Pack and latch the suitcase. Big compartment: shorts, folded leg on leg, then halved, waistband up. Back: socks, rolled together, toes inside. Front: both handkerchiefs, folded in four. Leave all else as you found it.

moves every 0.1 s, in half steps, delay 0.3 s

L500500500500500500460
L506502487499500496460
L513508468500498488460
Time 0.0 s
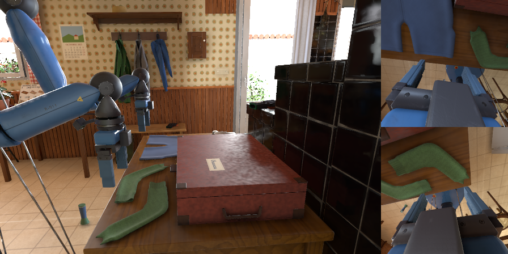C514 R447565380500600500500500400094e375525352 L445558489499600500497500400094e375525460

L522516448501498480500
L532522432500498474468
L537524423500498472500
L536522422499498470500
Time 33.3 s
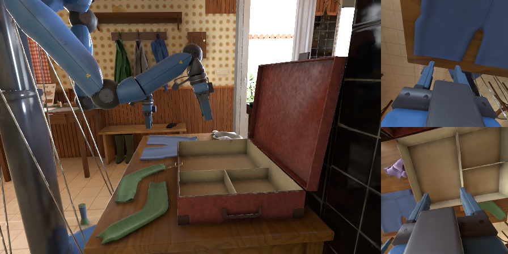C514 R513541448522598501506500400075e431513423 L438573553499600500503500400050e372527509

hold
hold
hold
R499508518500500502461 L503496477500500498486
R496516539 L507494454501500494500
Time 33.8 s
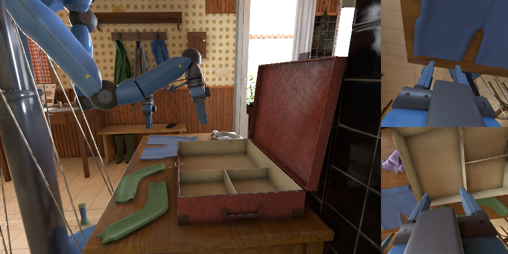C514 R510544450518598501506500400075e430514424 L438573553499600500503500400050e372527509

R495520557 L510492434500500490500
R493524570500500502500 L510490422500500488500
R489528575 L512490417500500488500
R491528574500500502500 L512490417498500488500
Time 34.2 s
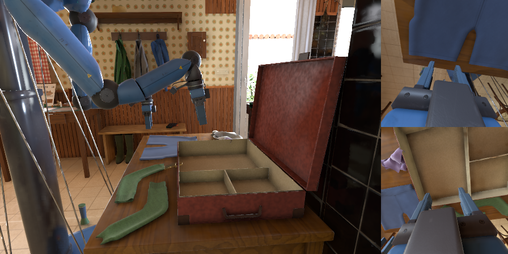C514 R510546455517599501506500400061e430513425 L439572546502600501503501400050e369527509

R491528572500500502500 L511490415498500488500
R493526572500500502500 L513490413498500488500
R491526572500500502500 L511490413498500488500
R491526572500500502500 L511488415498500488500
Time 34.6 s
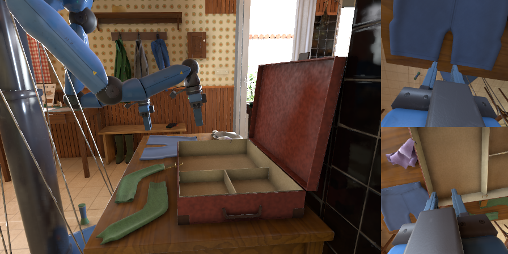C514 R508553472515599500506500400036e431511432 L442570528511599501503501400036e359525509

R491528572500500502500 L511490415498500488500
R491526572500500502500 L511490415498500488500
R491526572502500502500 L511488415500500488500
R493524570502500502500 L513488417500500488500
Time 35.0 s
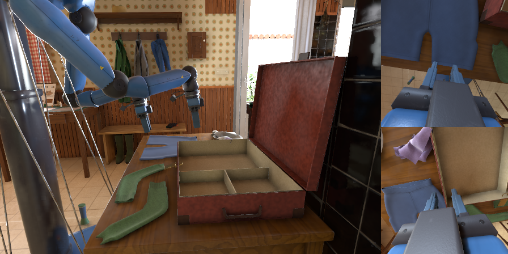C514 R506559488513599500505499400036e433506441 L445567509519598502504501400036e354524516

R494520556500500502500 L512490433498500490500
R496512539 L507492454497500494500
R499506518 L503496477
hold
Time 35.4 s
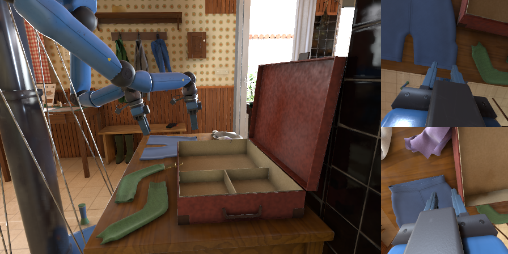C514 R504565503512599500505499400036e436497451 L447565491528596502504501400036e359525523

hold
hold
R500504500 L500504500
R500516500e500514500 L500514500e498514502
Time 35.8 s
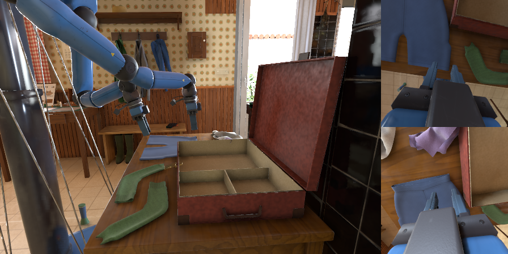C514 R503566507511599500505499400036e438492455 L448564487530596502504500400036e362526524

R498530500e500532500 L500530500e500532502
R498542500e502540500 L500542500e498540502
R500548500e504536501 L500548500e498540502
R500544500e502536502 L500544500e498540502
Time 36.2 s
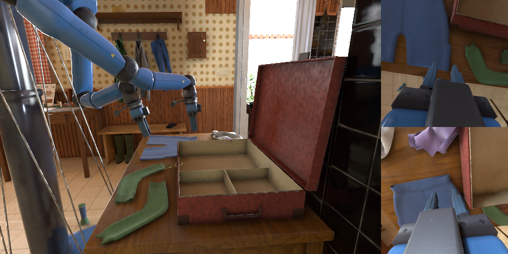C514 R503569507511599500505500400036e438493455 L448567487530595501504500400036e362526524

R500540500e502538500 L500540500e498540502
R500536500e502538500 L500536500e500540500
R500536500e502538500 L500536500e500540500
R500536500e502540500 L500536498e500540502
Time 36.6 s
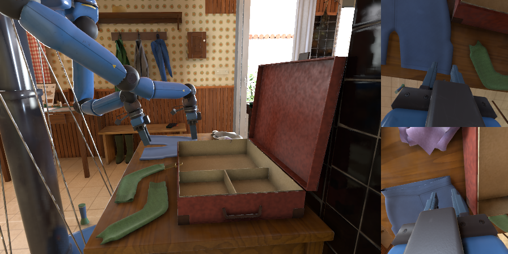C514 R503579507511599500505499400036e438501455 L448577487530596501504500400036e361535524

R500536500e500540498 L500536500e500540502
R500528500e500542498 L500528500e502540500
R500514500e500530498 L500514500e502528500
hold
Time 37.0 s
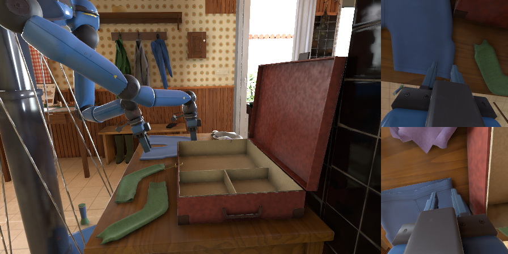C514 R503587507511599500505500400036e438510455 L448585487530595501504500400036e361544524

hold
hold
hold
R498508500500498502500 L498510498
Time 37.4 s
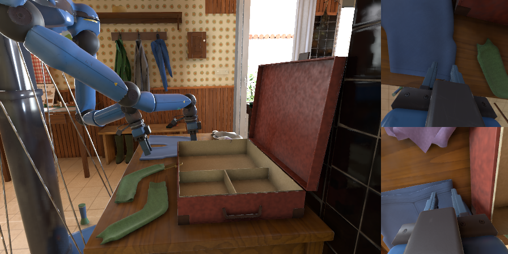C514 R503590507511599500505500400036e438516455 L448588487530595501504500400036e362550524

R498516502 L498518498502500498500
R498518502 L496520499
R499514504502500500500 L496518499
R498508502
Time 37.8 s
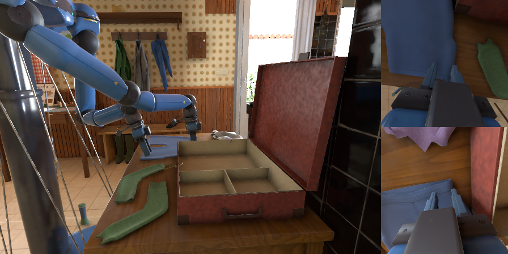C514 R503591507510599500506500400036e438515455 L448590487530595502504500400036e362549524

L500502500
hold
hold
R500502500 L500500500
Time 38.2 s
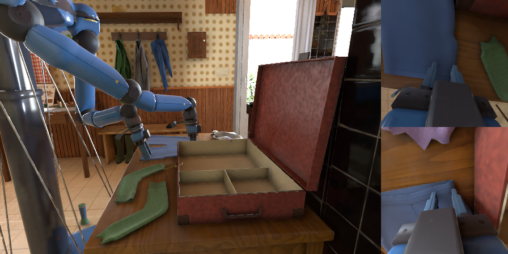C514 R503594507511599501506500400036e439514456 L447593487531595502504501400036e361549525

R500504500 L500502500
R500504500 L500504500
R500504500 L500504500
R500504500
R500504500 L502502500
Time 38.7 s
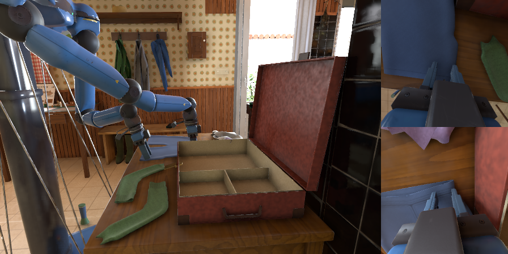C514 R503594507510599501506500400036e439514456 L448593486531595502504501400036e361549525

R500504500 L502504500
R500504500
hold
hold
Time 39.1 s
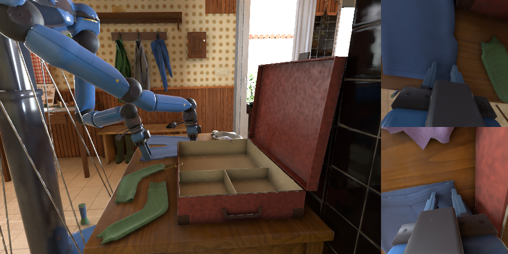C514 R503595507511599501506500400036e440513457 L448593486531595502504501400036e361549525

R500504500500500500490 L500504500500500500490
R500504500500500500490 L500504500500500500490
R500504500500500500490 L500504500500500500490
hold
R500504498500500500490 L500504500500500500490
R500504498500500500490 L500504500500500502490
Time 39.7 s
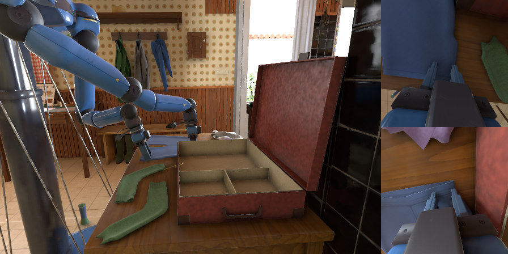C514 R503595507511599501506500400036e440512457 L448593486531595502504501400036e361549525

R502504500500500500490 L500504500500500502490
L500504500500500500491
L500504500500500500493
L500506500
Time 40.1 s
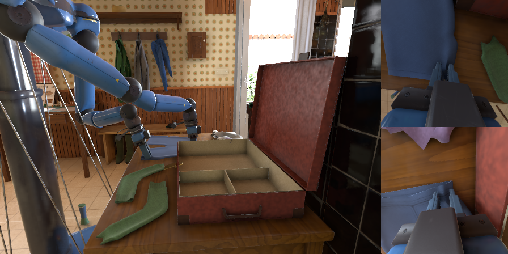C514 R503595507511599501506500400026e440512457 L448593486531595502504501400017e361549525

hold
R500504498500500500492 L498504500
R500506498500500500492
R500506500500500500495
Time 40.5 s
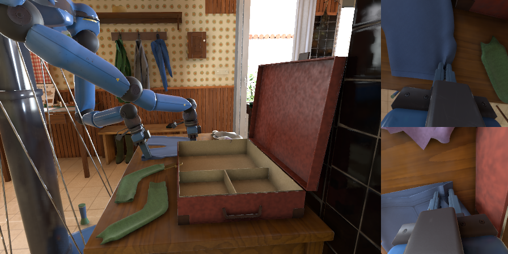C514 R503595508510599501506500400017e440512457 L448593486531595502504501400008e361549525

R500504500500500500495 L500506500
R500504498500500500495
hold
L498504500
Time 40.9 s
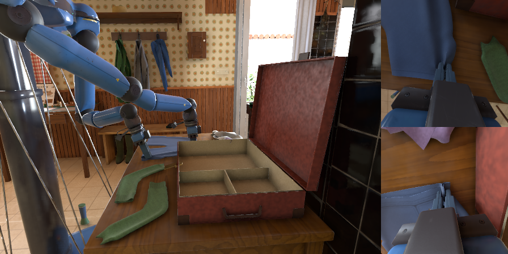C514 R503595507510599501506500400009e440512457 L448593486531595502504501400007e361549525

hold
hold
L500506500
hold
L498504500
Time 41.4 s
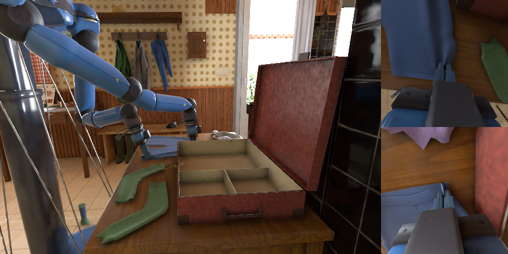C514 R503595507510599501506500400007e440512457 L448593486531595502504501400007e361549525

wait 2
L500506500
hold
L498504500
R502504500
hold
L500506500
hold
L498504500
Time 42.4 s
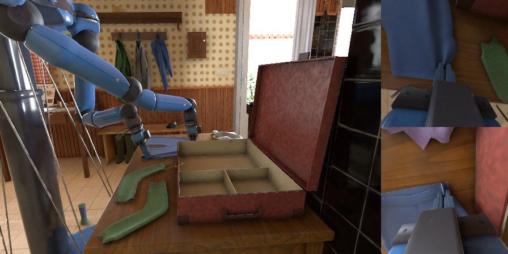C514 R503595507510599501506500400007e440512457 L448593486531595502504501400007e361549525

hold
L500506500
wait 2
L498504500
hold
L500506500
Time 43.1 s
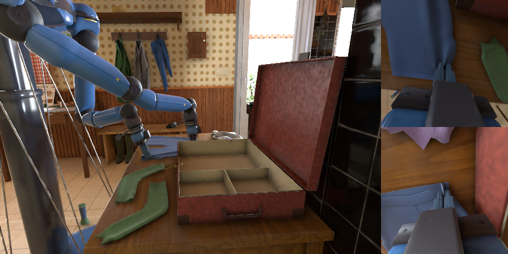C514 R503595507510599501506500400007e440512457 L448593486531595502504501400007e361549525

hold
hold
L500504500
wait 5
L500506500
hold
L498504500
hold
L500506500
hold
hold
hold
L498504500
hold
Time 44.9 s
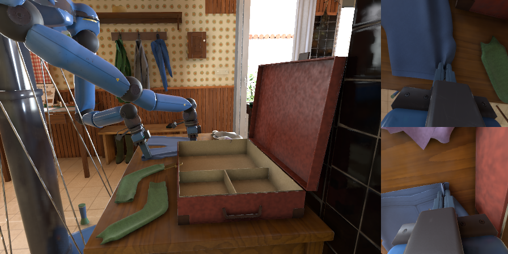C514 R503595507510599501506500400007e440512457 L448593486531595502504501400007e361549525

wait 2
R500498500500500498500 L499494506
R500492502501500496500 L500482512498500502500
R503486504501500496500 L498470514
R503480504499500494500 L498462516
R501474506499500494500 L497458519
R501476506499500494500 L497458521500500502500
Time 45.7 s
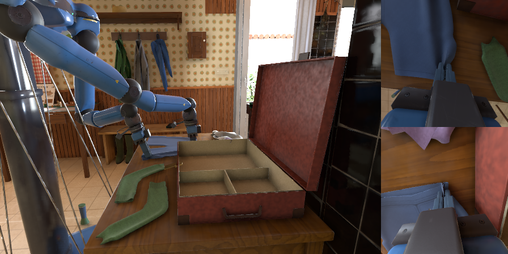C514 R503594508511599501506501400006e439514456 L448591488530595502504501400007e360549525

R501480506501500496500 L498464527
R499484508501500496500 L501468532
R500486510 L499470535
R500488510499500496500 L497470535
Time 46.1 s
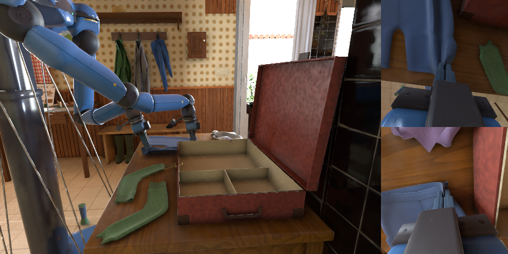C514 R503589509515599501506500400005e436517455 L447583492530595501504500400007e359549523

R500486510 L497470535
R500486510499500496500 L499470535
R500486510 L499470535
R500488510500500498500 L499472533
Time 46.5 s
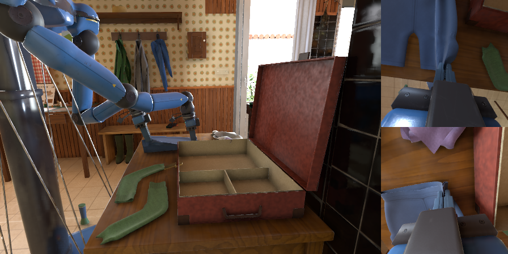C514 R503586511518598502506501400005e435518456 L447576499530596501504500400007e358549521

R501488508 L500478526
R501492504500500498500 L499484518
R500496502 L500492510
hold
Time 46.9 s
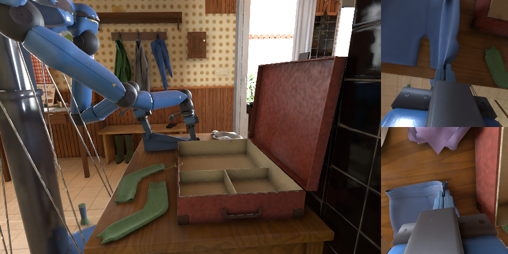C514 R503583513520598501506500400005e435517457 L447569507530595501504500400007e358549518

hold
hold
hold
hold
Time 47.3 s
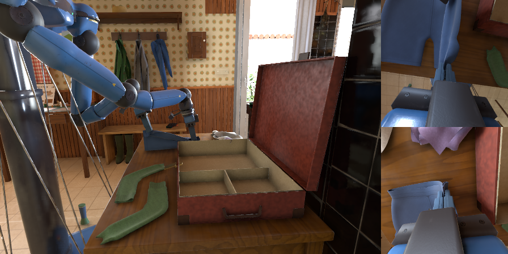C514 R503582514520598501506500400005e435517457 L447567509530595502504500400007e359549517

B500502500
B500510500
B500523500
B500534500
B500542500
B500544500
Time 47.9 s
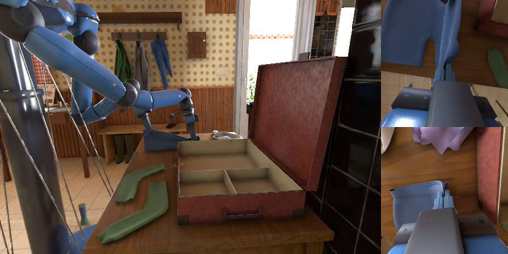C514 R503582516520598502506501400005e435517459 L447567511530595502504501400007e359549518

B500541499
B500533499
L499496492 B500522500
hold
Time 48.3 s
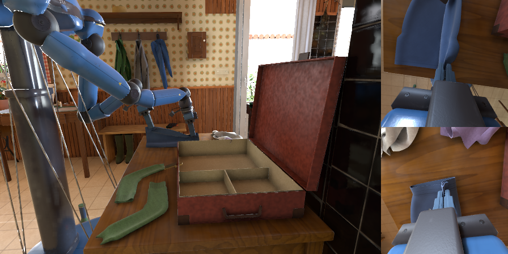C514 R502582536521598501506500400005e434517476 L446568531530595501504500400007e358549535

hold
hold
hold
hold
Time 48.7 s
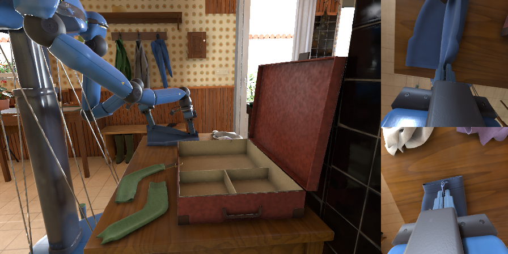C514 R502582543521598501506499400005e433517486 L445567539530595501504500400007e357549546

hold
hold
hold
hold
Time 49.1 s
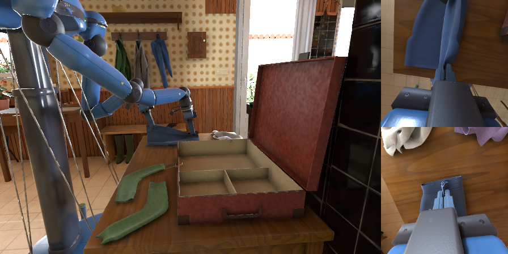C514 R502582542520598501506500400005e433517486 L445567538530595502504501400007e357549545

hold
hold
R499502504 L500504510496502501500
R499504504500500498500 L499508520492502499500
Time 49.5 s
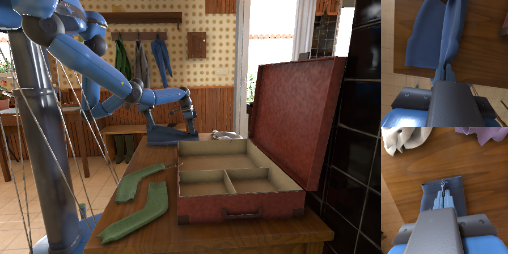C514 R502582542520598501506500400005e433517486 L445567538530595502504501400007e357549545

R499504506497500496500 L498512529490502498500
R499506506497500496500 L499514533488504500500
R499508508499500496500 L500516536488504500500
R499510508499500496500 L500516538488504498500
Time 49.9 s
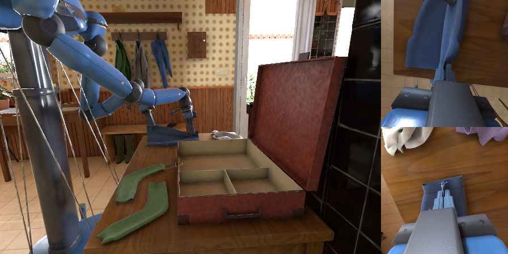C514 R502583543521598501506500400005e433517486 L445568541530595497503496400007e356549544

R499508508497502494500 L498516539488504498500
R499506508 L498514537488504500500
R499508508497500496500 L499520533488504500500
R501510506497500496500 L500526528488504500500
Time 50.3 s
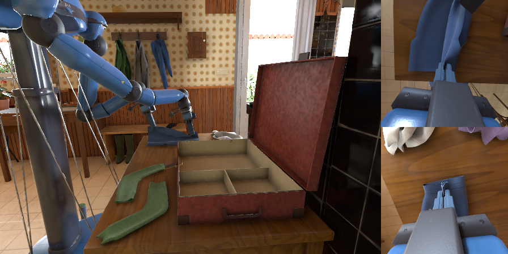C514 R501585545524597500506498400005e433516488 L445572549531594487499486401007e356549537

R501510504497500496500 L500530524488504500500
R501512506497500496500 L499530522488504500500
R499512506497502494500 L498524516492502501500
R499510504497502496500 L499512508496502501500
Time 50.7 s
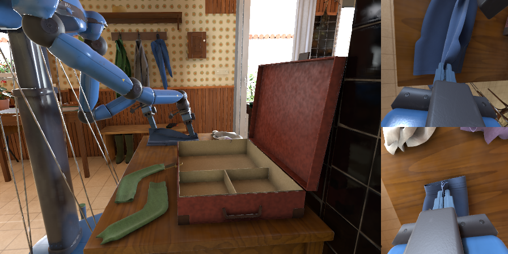C514 R501587546527596497505496400005e433513490 L445577556531592476496476403007e360549533

R500506502498500498500
hold
hold
hold
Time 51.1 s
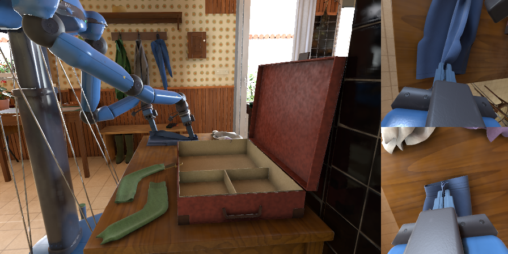C514 R501589547529595495504494400005e433510493 L445581559531590470494471405007e363550533

R500500500 L498502502494500503500
R498502502 L497508505487502506500
R499504504502500498500 L497512507481504507500
R501504504 L497514509479506507500
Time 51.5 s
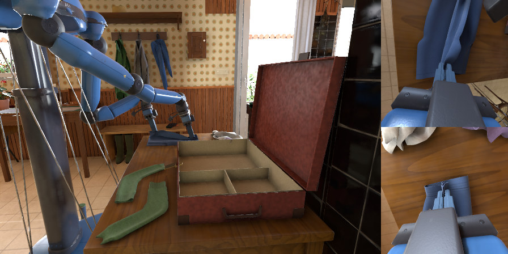C514 R501589547529595495504493400005e434508494 L445581559530590470494471405007e363550533

R498504502 L497512509477506508500
R499504504 L497510509477506508500
R499504504502500498500 L497510507483504507500
R501502504
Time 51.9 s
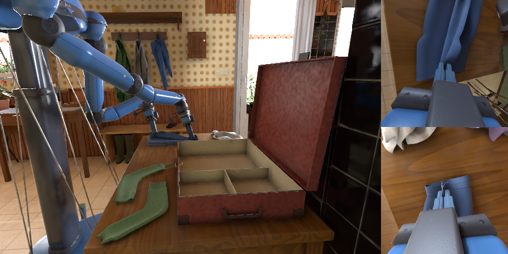C514 R501590548530595496504494400005e434508494 L445584561525586456492456410007e369551535

hold
hold
hold
L500500500
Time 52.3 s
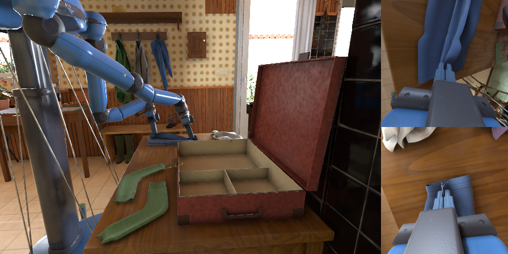C514 R501591549531595496504495400006e434507495 L444586562521582447492447416007e374551539

L500500502
R498500502502498498500 L499504508505500503500
R499500504504498497500 L497508517511500506500
R499500506504498497500 L497510521513498506500
R499498506504498497500 L497508521513498506500
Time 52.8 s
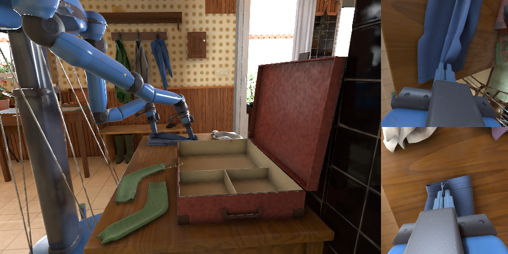C514 R501591549531595496504495400006e434507495 L444586562521582447492447415007e374551539

L498506512509500505495
L499502504
hold
R500500500
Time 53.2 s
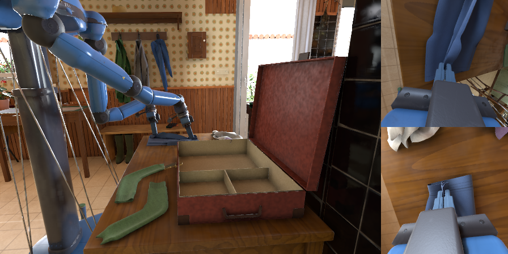C514 R500591550533595499506498400005e432511493 L444588566518587454495455411006e375552540

hold
hold
hold
R500500500500500500530 L500500500500500500532
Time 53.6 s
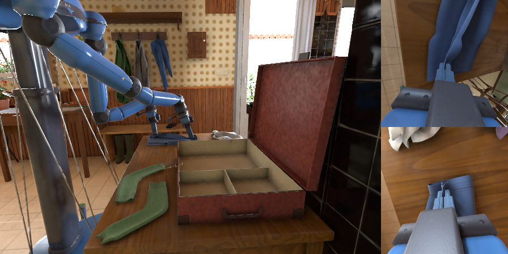C514 R500591550533594500506498400005e432511493 L444588566517588456495456410003e375552540

hold
hold
hold
hold
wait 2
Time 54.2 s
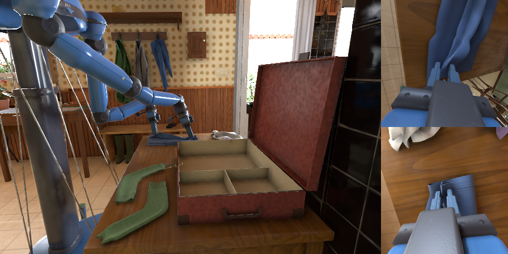C514 R500591550533595500506498400023e432511493 L444588566517588456495456410030e375552540

hold
hold
hold
R501500508504500499500 L501502508508498501500
